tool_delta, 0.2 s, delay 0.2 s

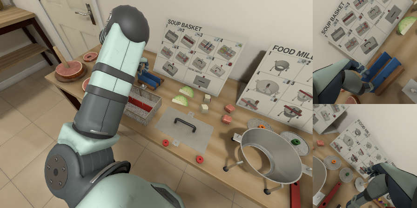R 501 288 104, 0 100 0, 61 0 79, 81, tips 13 -10 103, 18 89 104, 3 89 105, -11 90 102. L -73 461 573, 0 100 1, -59 0 -80, 21, tips 13 -22 104, 20 -56 105, 5 -56 105, -8 -34 55. Base. Head 38 52. Camera 546, 0 79 61, 100 0 0

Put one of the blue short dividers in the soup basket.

R500500500 L500501513500500501499t500500500i500500500m500500500r500500500 B500500500
